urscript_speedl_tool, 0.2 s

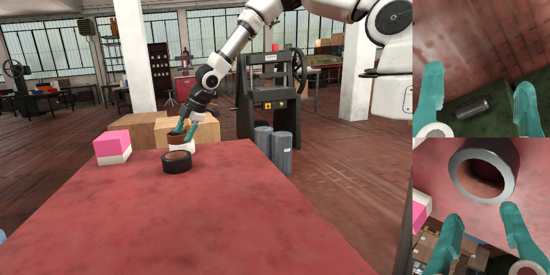R -92 198 722, -49 87 9, 60 41 -69, 38. L 242 8 58, 0 100 0, 77 0 -64, 72. Camera 325, -2 29 96, 100 9 0

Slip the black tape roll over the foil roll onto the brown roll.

speedl(in_tool([-0.007, 0.063, 0.090, -0.52, -0.33, 0.17]), a=5) # right
rq_move(120) # right
speedl(in_tool([-0.002, 0.000, 0.001, 0.00, 0.00, 0.00]), a=5) # left
rq_move(0) # left
